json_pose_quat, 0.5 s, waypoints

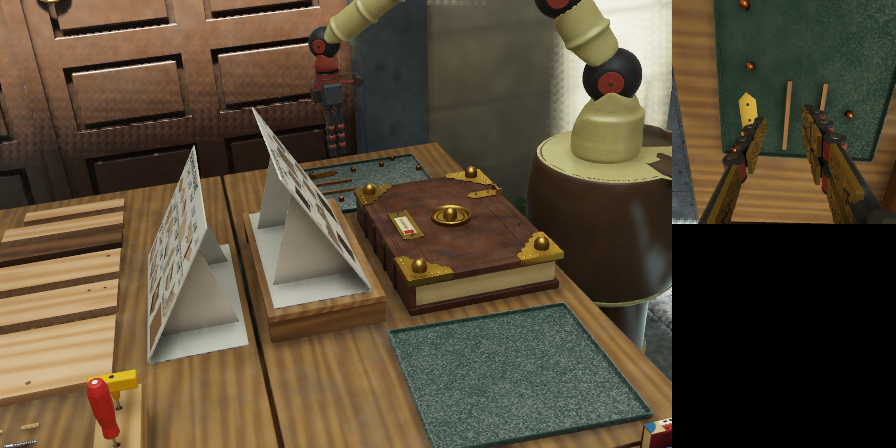R 525 -490 977, -1 1 -100, 12 99 1, 42. Base. Camera 1263 1250 1720, -34 -82 -46, -91 42 -7
{"arm": {"position": [0.525, -0.490, 0.977], "rotation": [0.003, -0.061, -0.998, -0.007], "gripper": 0.042}, "base": [0.000, 0.000, 0.000]}

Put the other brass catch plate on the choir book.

{"arm": {"position": [0.568, -0.558, 0.941], "rotation": [0.002, -0.059, -0.998, -0.001]}}
